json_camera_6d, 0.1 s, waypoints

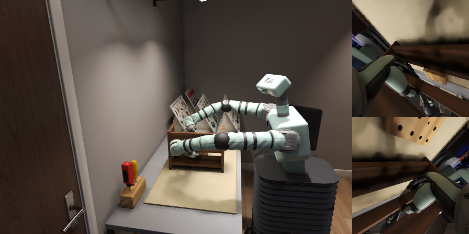R 115 181 1672, -32 50 -81, 85 52 -2, 44, tips 7 7 104, 18 61 105, 3 64 104. L 94 213 1578, 7 -11 99, -85 -52 1, 44, tips 7 -6 104, 18 -61 105, 3 -64 104. Base. Camera 821, -4 -95 -31
{"right": {"position": [0.115, 0.181, 1.672], "rotation": [-0.413, 0.692, 0.592, 0.853, 0.522, -0.015], "gripper": 0.044, "thumb": [0.007, 0.007, 0.104], "index": [0.018, 0.061, 0.105], "middle": [0.003, 0.064, 0.104]}, "left": {"position": [0.094, 0.213, 1.578], "rotation": [-0.514, 0.848, 0.129, -0.855, -0.519, 0.008], "gripper": 0.044, "thumb": [0.007, -0.006, 0.104], "index": [0.018, -0.061, 0.105], "middle": [0.003, -0.064, 0.104]}, "base": [0.000, 0.000, 0.000]}

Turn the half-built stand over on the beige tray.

{"right": {"position": [0.121, 0.184, 1.673], "rotation": [-0.567, 0.572, 0.593, 0.740, 0.670, 0.062], "gripper": 0.000, "thumb": [0.020, 0.069, 0.071], "index": [0.017, 0.028, 0.090], "middle": [0.004, 0.044, 0.098]}, "left": {"position": [0.100, 0.216, 1.577], "rotation": [-0.672, 0.732, 0.117, -0.740, -0.669, -0.065], "gripper": 0.000, "thumb": [0.020, -0.068, 0.072], "index": [0.017, -0.028, 0.090], "middle": [0.004, -0.044, 0.098]}, "base": [0.000, 0.000, 0.000]}
